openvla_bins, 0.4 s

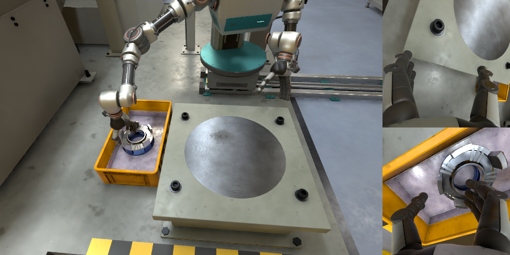R -329 40 1035, 2 65 76, 42 -69 59, 76, tips 0 -48 145, 23 46 147, 0 46 147, -23 46 147. L 378 -159 964, -24 94 24, -92 -15 -36, 126, tips 0 76 145, 23 -74 147, 0 -74 147, -23 -74 147. Base. Camera 931, -1 -68 -74

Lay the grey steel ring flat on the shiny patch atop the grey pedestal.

130 152 157 132 128 125 132 128 131 128 128 122 128 128 122 128 128 122 128 128 128 128 128 128 128 255 128 128 128 128 128 128 128 128 128 128 128 128 128 128 128
